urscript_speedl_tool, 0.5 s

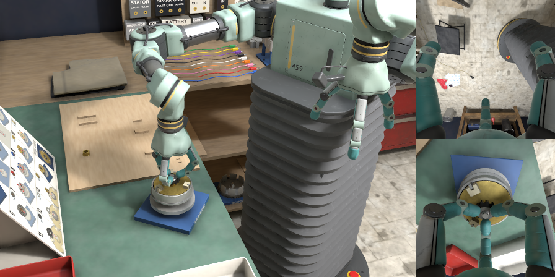R -75 718 926, 0 100 0, 70 0 -72, 19, tips 0 -18 132, 15 8 132, -15 9 132. L 287 468 769, 0 100 0, -73 0 68, 142, tips 0 82 147, 71 -41 147, -71 -41 147. Base. Camera 1601, 1 54 84, 100 -2 0

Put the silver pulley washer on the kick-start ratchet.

speedl(in_tool([0.001, -0.001, 0.004, 0.00, 0.00, 0.00]), a=5) # right
rq_move(248) # right
set_thumb([0.000, -0.005, 0.004]) # right
set_index([0.006, 0.005, 0.004]) # right
set_middle([-0.007, 0.004, 0.004]) # right
speedl(in_tool([0.000, 0.000, 0.000, 0.00, 0.00, 0.00]), a=5) # left
rq_move(0) # left
set_thumb([0.000, 0.000, 0.000]) # left
set_index([0.000, 0.000, 0.000]) # left
set_middle([0.000, 0.000, 0.000]) # left
set_base([0.000, 0.000, 0.000])
